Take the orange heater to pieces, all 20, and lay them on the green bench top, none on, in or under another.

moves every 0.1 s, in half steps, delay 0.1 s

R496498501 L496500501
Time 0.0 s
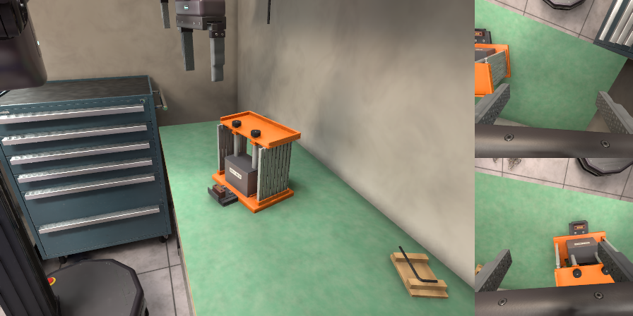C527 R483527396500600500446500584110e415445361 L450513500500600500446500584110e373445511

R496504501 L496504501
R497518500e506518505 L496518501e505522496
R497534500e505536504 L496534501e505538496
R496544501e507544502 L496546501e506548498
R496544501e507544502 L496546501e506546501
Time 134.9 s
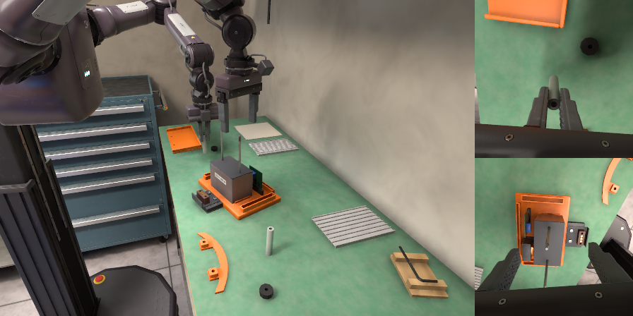C527 R499563426501600500423500436086e465474363 L470609494500600499594501534013e431502545

R487510530501514502500 L498518501502500499519
R494510509 L499508496
hold
R498500497502500499500
L497500500
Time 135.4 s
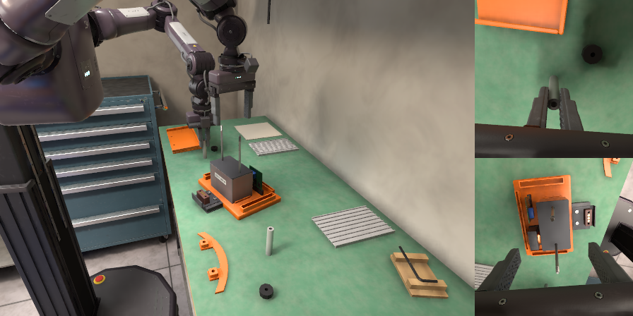C527 R497565432500600500418500443086e466475366 L470612495500600500594500534018e431505545

hold
hold
hold
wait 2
R498500497 L499496496
R498500494
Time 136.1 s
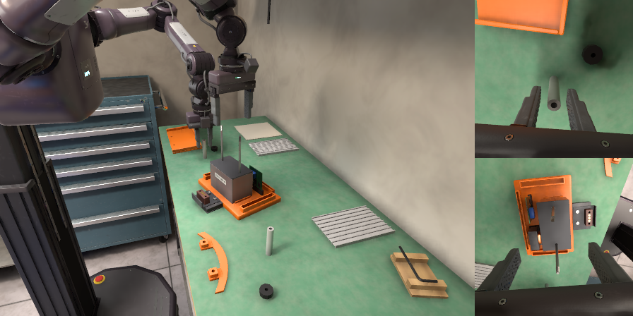C527 R497565432500600500418500443086e466476366 L470613495500600500594500534032e431505545

L499498496
hold
hold
R497500500 L497496500
R497516500 L497488500
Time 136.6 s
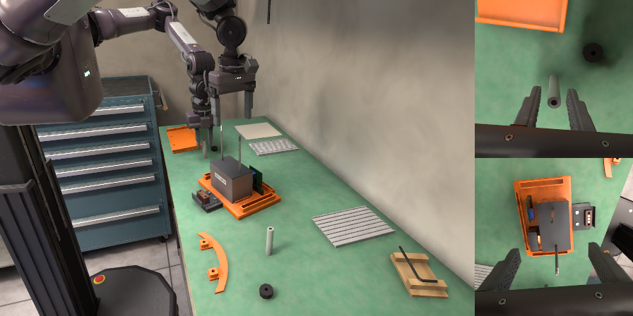C527 R497565432500600500418500443086e466476366 L470612494500600500594500534032e432505545

R497536500 L499476498
R497554500 L499460498
R497566500 L498450497
R499572498 L499456498
R498572497e516534515 L497470500
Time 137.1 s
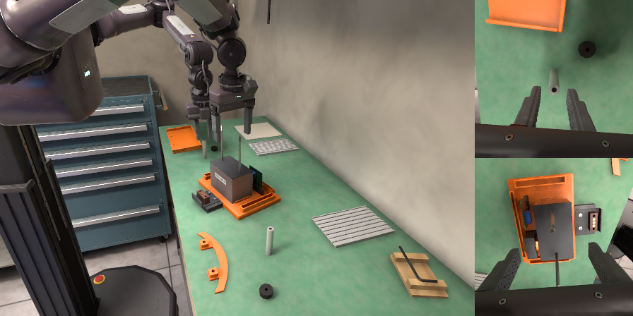C527 R497580432500600500418500443086e471484367 L470602494500600500594500534032e429500547

R496572498 L499484498
R497570500
R499568498
R499560498
R498542497
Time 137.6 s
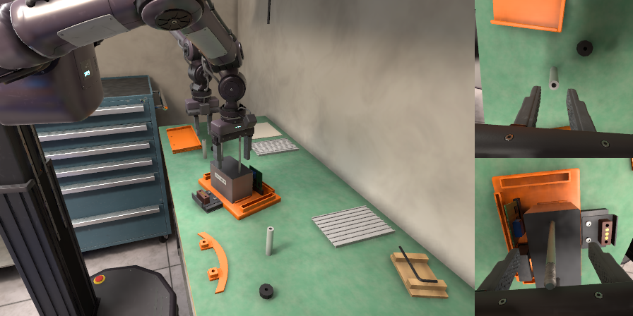C527 R497600432500600500418500443086e474494371 L470601494500600500594500534032e429500547

R498524497
R498510497 L496498498
hold
hold
R497498500500500500474
hold
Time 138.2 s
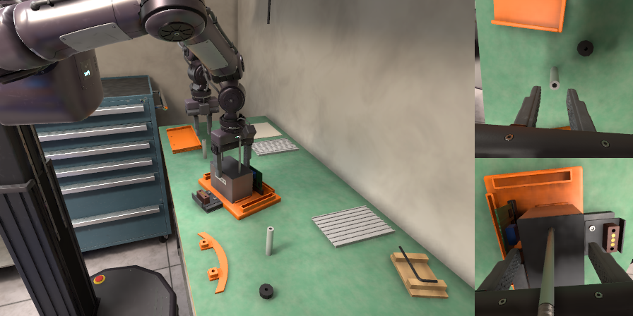C527 R497603432500600500418500443086e475496371 L470601494500600500594500534032e429500547

hold
hold
hold
hold
R499498498
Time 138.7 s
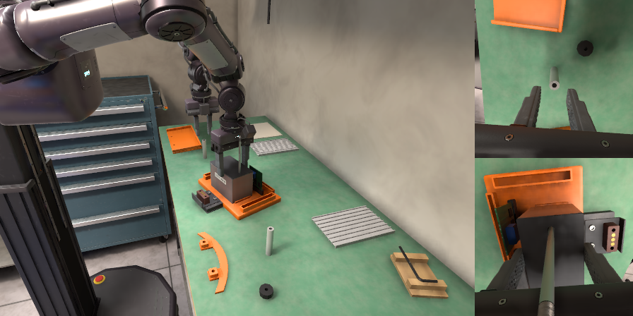C527 R497603432500600500418500443072e475496371 L470601494500600500594500534032e429500547

R499490498
R499476498
R499456498
R499438498e490464497
R497430500e488460497
R497426500e486462495
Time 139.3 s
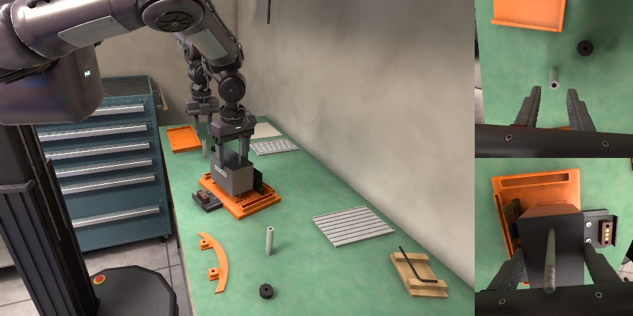C527 R497593432500600500418500443072e473488369 L470600494500600500594500534032e429499547

R499428498
R498428497
R499426498
R499426498
R497428500
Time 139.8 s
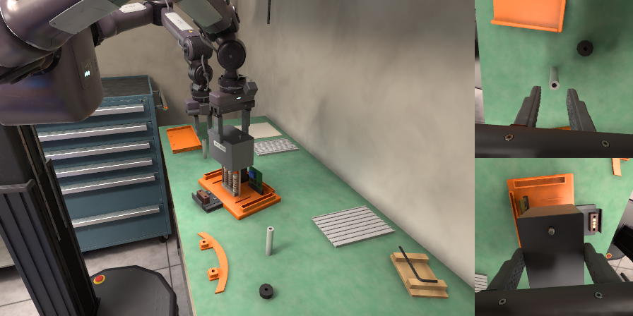C527 R497573432500600500418500443072e468479366 L470601494500600500594500534032e429500547

R497428500e476454508
R499426498e470446513
R499428498e474458509
R498444497e483472507
R498460497e484476509
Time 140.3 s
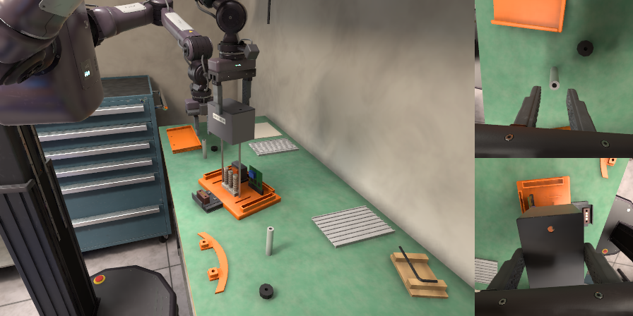C527 R497554432500600500418500443072e461468367 L470601494500600500594500534032e429499547

R499478498e490484510 L499500498
hold
hold
hold
hold
R493486483
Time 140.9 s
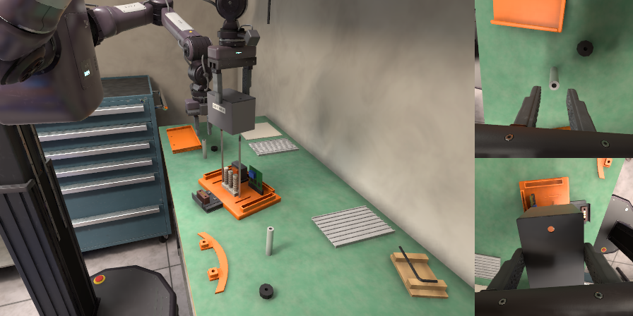C527 R497551432500600500418500443072e460465368 L470601494500600500594500534032e429499547

R493474463500502500500
R502474432500508500500e475484456
R515484402500512500500e468484444
R532500389500514500500e476498441
R547516388500516500500e491514452 L499496496
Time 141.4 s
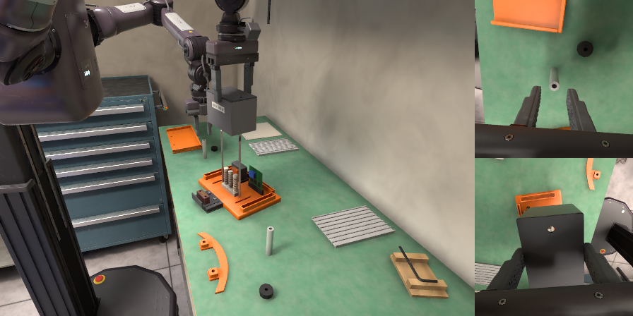C527 R499547416500600500414500449072e453463354 L470601494500600500594500534032e429500547

R561534400500516500500e510532463 L502482493
R569548414500514500500 L505464484501500502489
R572562429500514500500 L515442459503502500500
R573574441499512498500 L524428435506504501500e548444440
R570586453499510498500e550566513 L531424417507504502500e559428412
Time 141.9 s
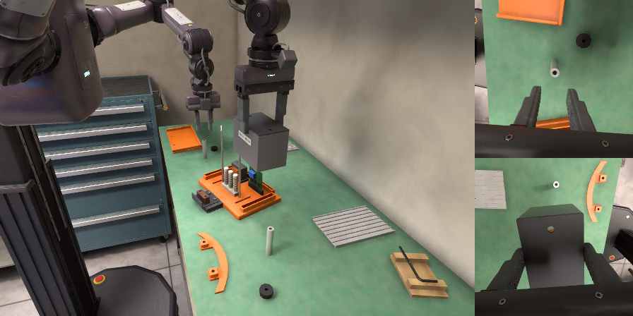C527 R517560392499600500408499462072e459473348 L473591488500600501594500533022e434492540

R564596465499510498500e554584512 L535428409508504504500e556426394
R557606476502508499500e550588520 L537434403508504504500e548432383
R548608487502506499500e545590527 L539438401510504503500e537440375
R536608498e538594531 L536442401508504501500e529452371
R525606504499502498500e532586536 L536446401507504502500e517460365
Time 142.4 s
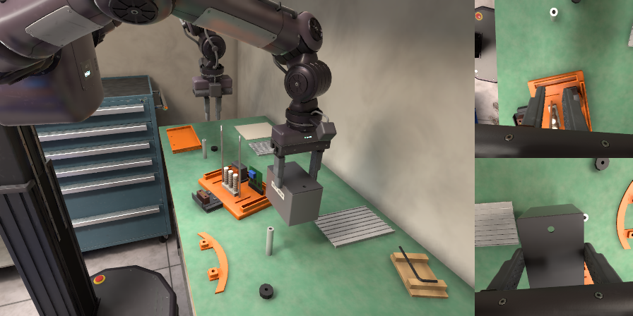C527 R534588383499600500405499469072e471496352 L483573462497599510596500529021e445474508

R514584505e521568532 L535458407507506502500e514480368
R506556508e514552522 L533472416508506501500e511502380
R500532507 L520492440e510516413
R496520505500500500518 L510508470
R495508506 L502510493500500500500
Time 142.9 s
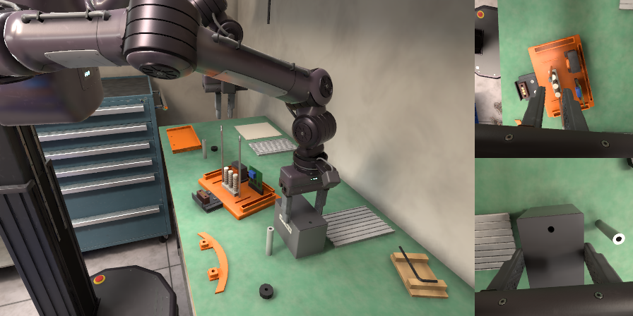C527 R537607383500600500405500469072e474507356 L492566439495599516597500525021e447473482

hold
hold
hold
hold
hold
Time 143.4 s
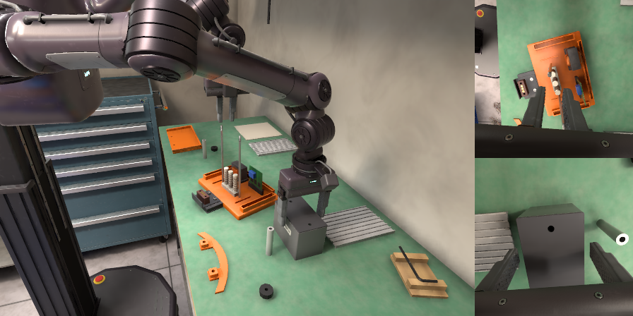C527 R537607384500600500405500469090e474508356 L492567439495599517597500526021e447473481

hold
hold
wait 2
R497498502 L495498504
R496496505 L495500506
L496500505
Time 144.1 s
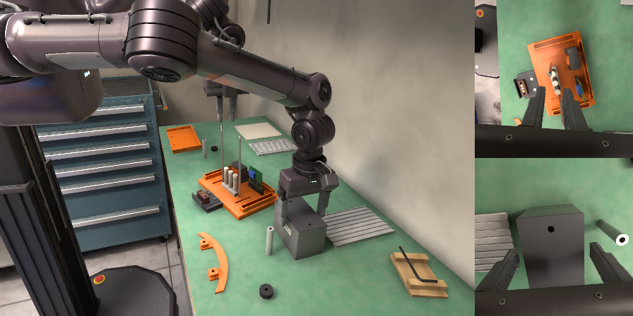C527 R537607384500600500405500469090e474508357 L492567439495599517597500525021e447473482

hold
R496498501
hold
R496494501 L497506502
R496482501 L497522502
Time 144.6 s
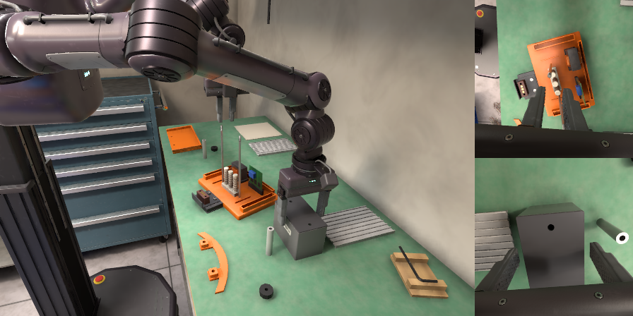C527 R537607384500600500405500469090e474507356 L492567439495599517597500525021e447474482

R497468502 L497538502
R497454502 L496552501
R496454501 L497560502
R497462500 L497562502
R496478501 L497560502
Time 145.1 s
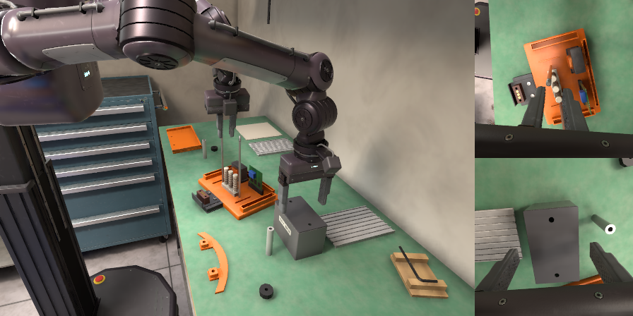C527 R537597384500600500405500469090e473502355 L492582439495598517597500526021e452482482

R496490501 L497560502e512532486
L497562502e512536486
L497562500e516550491
R497498502 L498560501e516556498
L497556502e513554498
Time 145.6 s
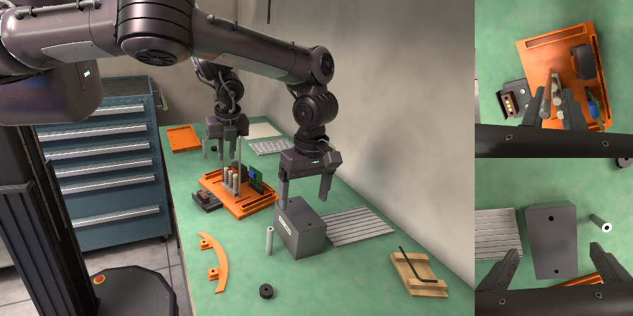C527 R537596384500600500405500469090e473502355 L492599439495598517597501525021e455493480

L497546502e510548497
L496532501e506536495
L496516501e504528499
L497506502e502516496
hold
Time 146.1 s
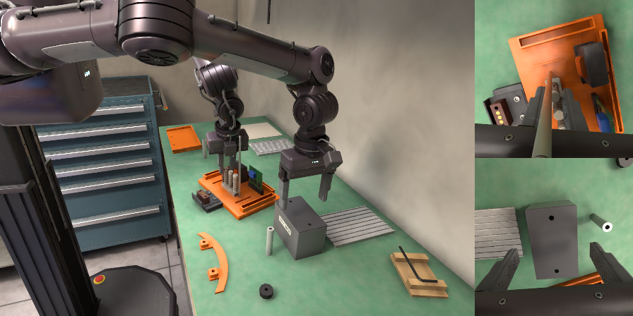C527 R537596384500600500405500469090e472502355 L492607439495598517597500526021e457501481

hold
L497498502502500499487
hold
hold
hold
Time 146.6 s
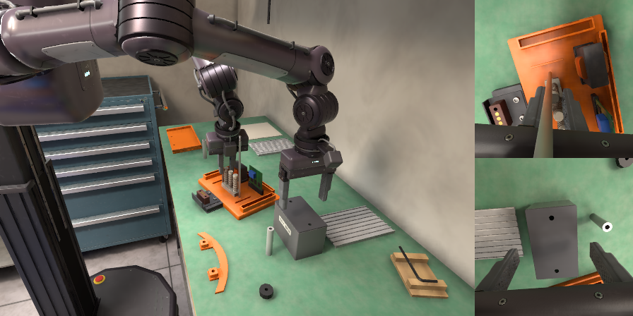C527 R537596384500600500405500469090e473502355 L492607439496598517597500526021e457501480

hold
hold
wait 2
L498496501
L498488501497500500504
L498480501
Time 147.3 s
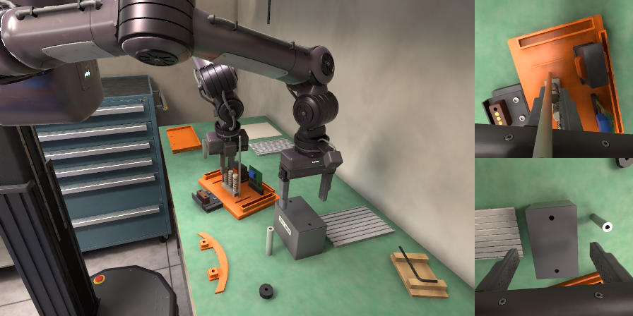C527 R537596384500600500405500469090e473502355 L492607439496598517597500526013e457501481

L497474502500500500500
L496466501
L496452501
L497444502
L497440502
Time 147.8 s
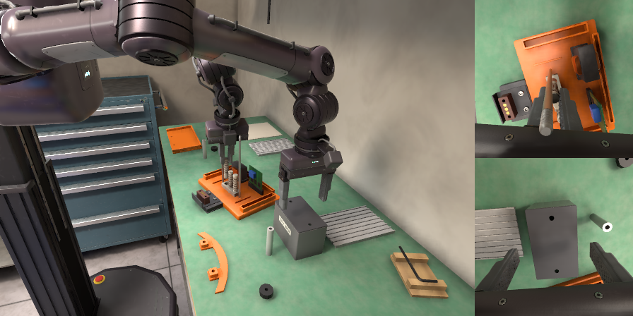C527 R537596384500600500405500469090e472502355 L492596439496599517597500525013e456494483

L497444502
L497456502e491470494
L497472502e493478490
L498486501e497492492
Le500500493
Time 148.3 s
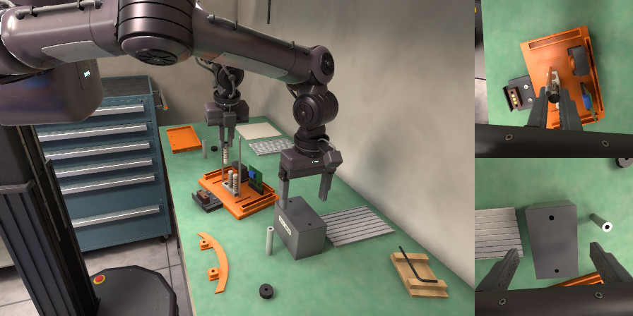C527 R537596384500600500405500469090e473502355 L492586439496598517597500525013e454487483

hold
hold
L497482502
L497462502
L498438504e481456491
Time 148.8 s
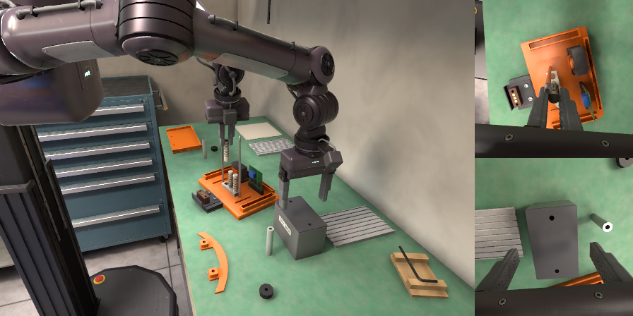C527 R537596384500600500405500469090e473502355 L492582439496598517597500526013e453485483

L502424509500504500500e474446489
L515438526500518500500e481460501
L528466551500534500500e487474517
L535488584500556500500e489480543
R498496504 L531500606500574500500e487482570
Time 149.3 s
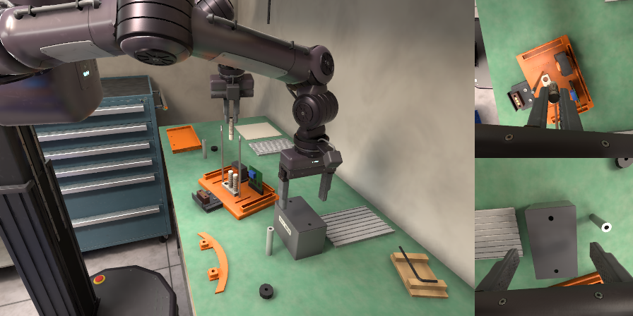C527 R537596384500600500405500469090e473502355 L498570450500598518600500499013e448473489

R492480509500498500500 L516508615500584500500e479478585
R481464519502492499460 L499514616499588498500e475492603
R461446539502480499460 L479520610499588498500e470512621
R442436560500468500460 L466528605500586500500e465532628
R433436577500460500500 L454542596500580500500e462548623
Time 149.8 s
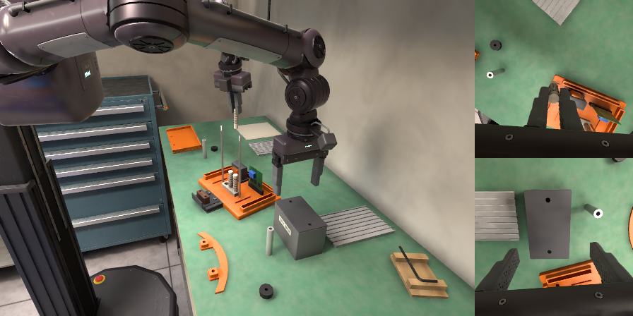C527 R530585392500600501410501456076e470495352 L497575480513599511568499427013e439473520

R424444586501456502460e495458516 L447558584500572500500e459562613
R422450590501454502460e493450530 L449578562500556500500e469576590
R421454588501454502500e495454536 L454594542502540499500e482586566
R421458588501454502500e498466541 L465600523502524499500e495594544
R423462587501454502500e496462548 L480596510500510500500e508584521
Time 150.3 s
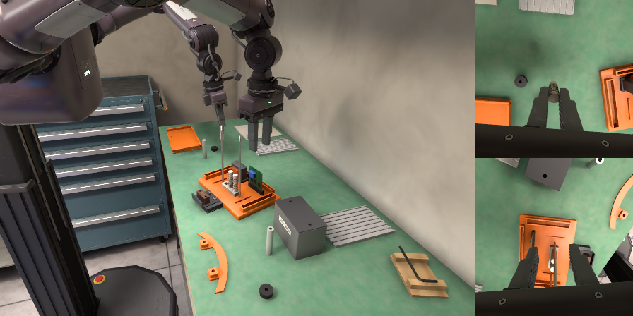C527 R510572417500600501438501422024e468482357 L485597496517598504527500404013e431494543

R426468582501456504500e493458555 L490576503e512556503
R432474573501460504500e494468552 L496550498
R449486552501472502500 L496530498
R470494530503484500500 L496518498500502500517
R486500511501492502500 L499506496
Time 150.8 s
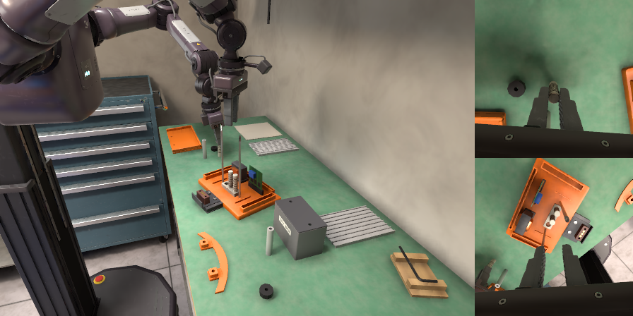C527 R495567435498600501465500406021e466475368 L484611497517599504525499403013e433503543

hold
hold
hold
L497498500
hold
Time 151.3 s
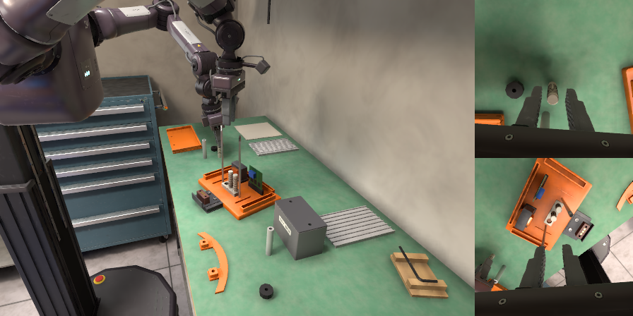C527 R494567435497600501466500406021e467475368 L484612496516599504525499403030e433503543

hold
R499498498
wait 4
R498500497 L499498496
R499500496 L498498494
hold
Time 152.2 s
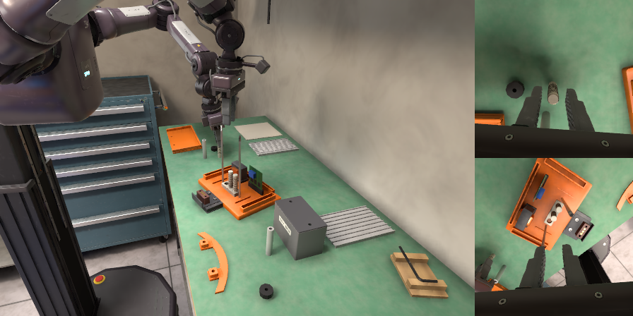C527 R494567435497600501466500406021e467475368 L484611496516599504525499403030e434503543

hold
L499498498
hold
R496506498 L499494498
R496522498 L499484498
R498538497 L499470498
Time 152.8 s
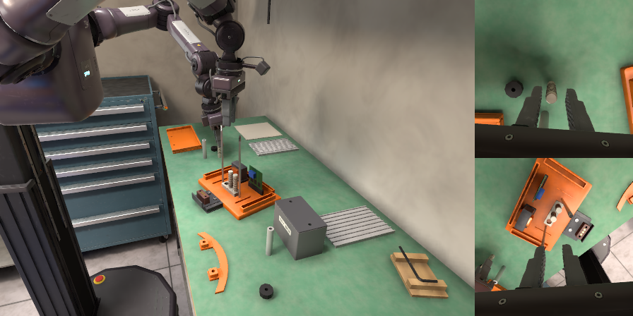C527 R494569435497600501466500406021e467477368 L484610496516599504525499403030e433503543

R498552497500502497500 L499456498
R499560498 L497452500
R497562500500500500500 L497462500
R497562500 L499478498
R498562497
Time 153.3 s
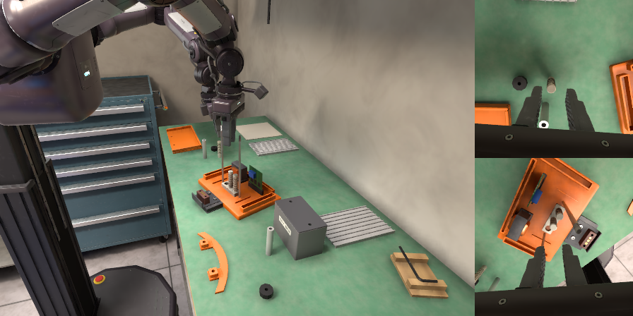C527 R494585434497600500465500406021e471485370 L484600496517599504525499403030e431498545

R499562498e512530513 L499498498
R499560498
R497558500
R496558498
R498548497
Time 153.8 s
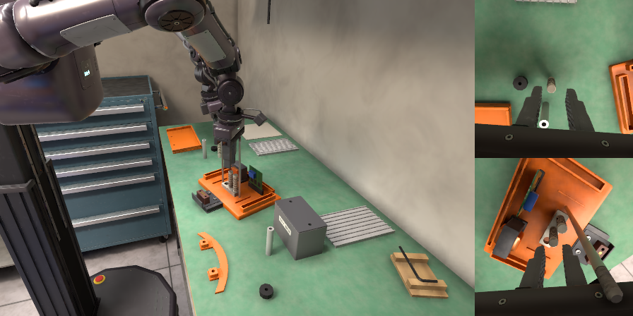C527 R494603435497600500465500406021e475494373 L484600496516599504525499403030e431498544

R499532498
R498518497
hold
hold
R497498500502500499487
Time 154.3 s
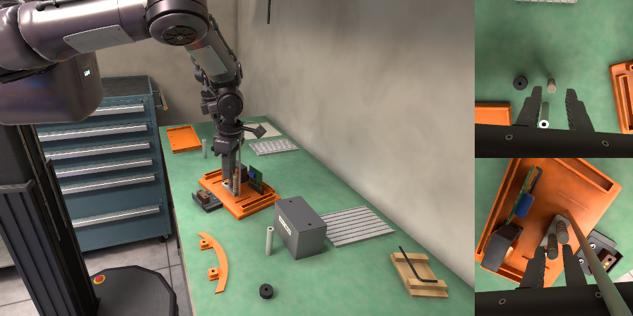C527 R494608434498600501465500406021e475497374 L484600496516599504525499403030e431498544

hold
R499498498500500500500
hold
hold
hold
hold
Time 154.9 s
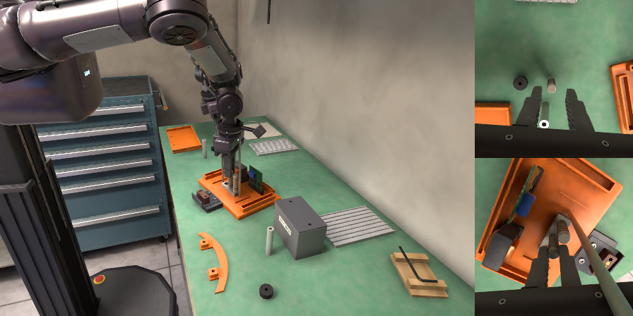C527 R494607435498600501465500406013e475497374 L484600496516599504525499403030e431498544

R498492497
R498484497
R499476498
R499474498
R499462498
R499446498e492470499
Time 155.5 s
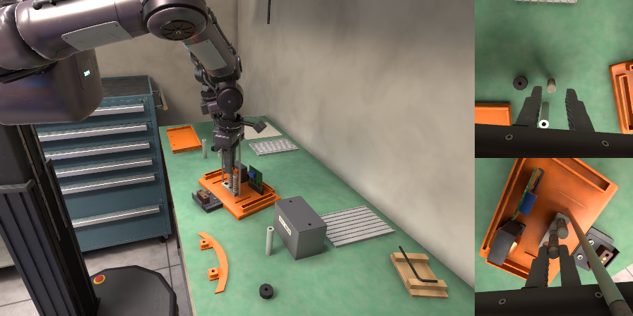C527 R494602434498600501465500406013e474494372 L484600496516599504525499403030e431498544

R497440500e489464496
R496440498e489468496
R498450497
R499462498
R499480498
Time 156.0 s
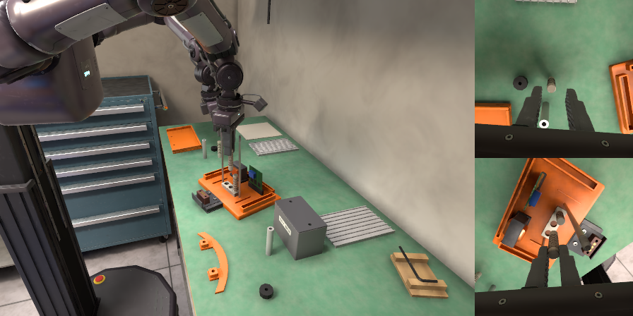C527 R494588434498600501465500406013e472485370 L484600496516599504525499403030e431498544

hold
hold
R490496483500498500500
R483494463500494500500 L496494498
R482498431500488500500 L496478495
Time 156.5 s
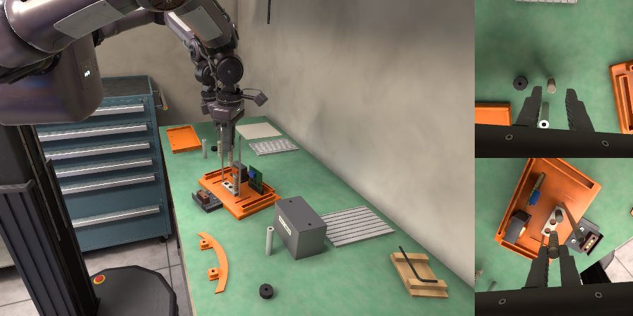C527 R493586432498600501466500406013e471484366 L484600496516599504525499403030e431498545

R485504402500484500500 L500458490502502499491
R494510385500480500500 L504432475502506499500e503464488
R505516379500478500500e471516407 L508410457500512500500
R519522381500476500500e472540409 L512406436501520502500
R528526383498476501500e472542421 L515414416501528502500
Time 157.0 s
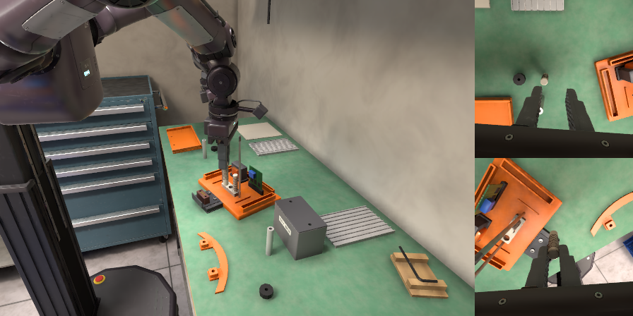C527 R492589404498600501483501401013e463488341 L486584489517598503519499402029e432489541

R538528387498478501500e474540437 L520426403500532500500
R546532394500478500500e477536452 L521440395500534500500
R553536401499476498500e487532472 L522452389500536500500
R559538409499478498500e496534485 L523460386500538500500
R564544422499480498500e510540500 L521470385500538500500
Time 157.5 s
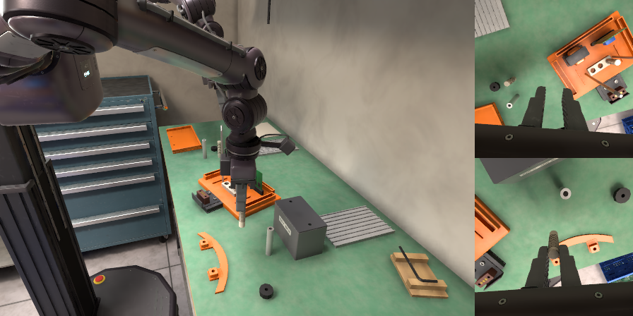C527 R505598375497600500505500400013e457498329 L492566461517599498486500401021e442479521

R564550435499482498500e521542515 L521480385498538501500
R549546459499488498500e524534522 L522494392497536500500
R533534483499494498500e520528520 L520506406499532498500
R516522498e515522516 L509514438499522498500
R504514502502498499517e509518508 L501518472499512498500
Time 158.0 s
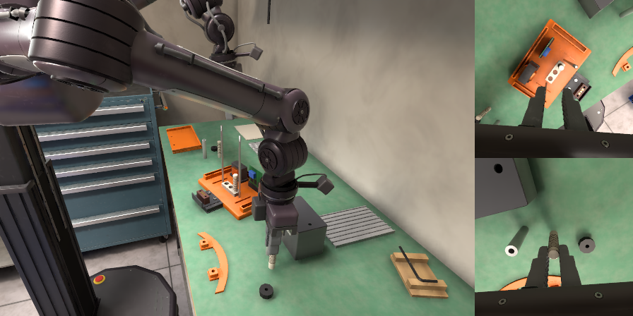C527 R519610361497600499516500401013e461506332 L498564431515599493455500411021e450479498

R500504503e506512508 L498512494
Re504508505
R497500502
L498496501
hold
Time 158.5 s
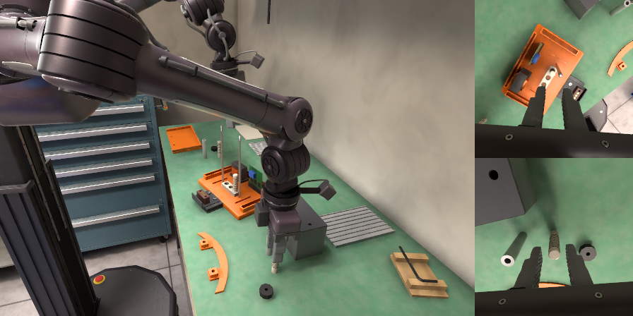C527 R519612362497600500517501401030e461508332 L498567429515599492452500412021e450480498

hold
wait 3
R497498502
R496498505 L496498505
hold
hold
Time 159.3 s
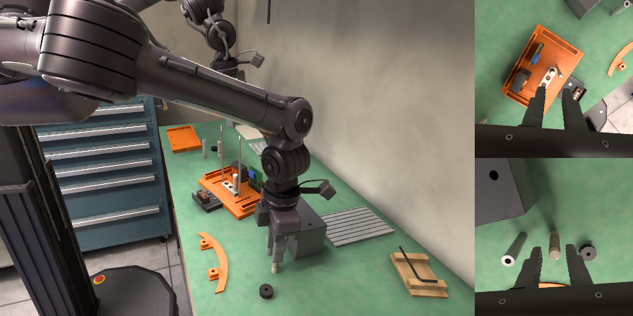C527 R519612362497600500517501401030e461508332 L498567429515599492452500412021e450480498

hold
R498486501 L497516502
R498474501 L498534501
R497460502 L498550501
R497450502 L497558502
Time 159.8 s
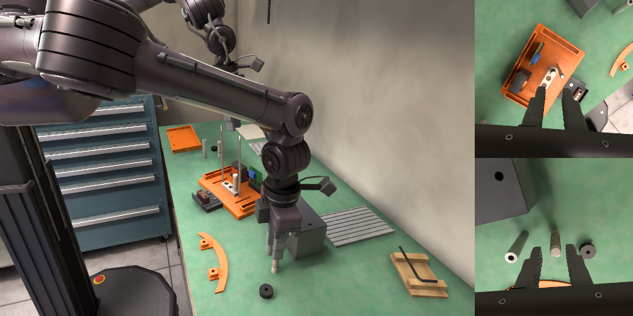C527 R519608362497600500517501401030e460506331 L498572430515599492452500412021e452483498

R497456502 L497562502
R497470502 L497560502
R497486500 L497560502
L497562502
L498562501
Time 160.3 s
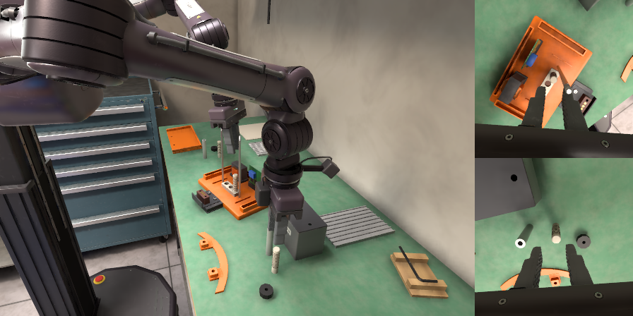C527 R519600362498600500517501401030e459504330 L498589430515599492452500412021e455493496

R497498502 L498560501
L496558501
L497552502
L497538502
L497524502
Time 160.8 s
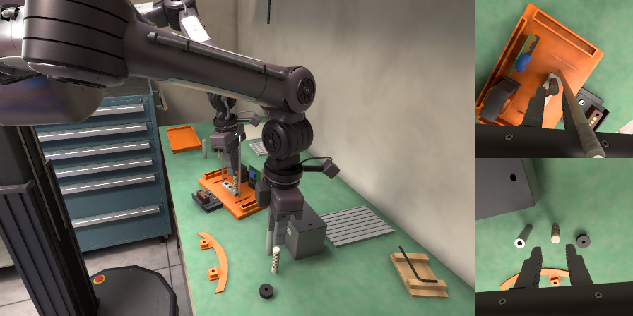C527 R519600362497600500517501401030e459504330 L498605430515599492452500412021e457502494

Le501504492
hold
L498498501
L497500502500498500488
L497498502
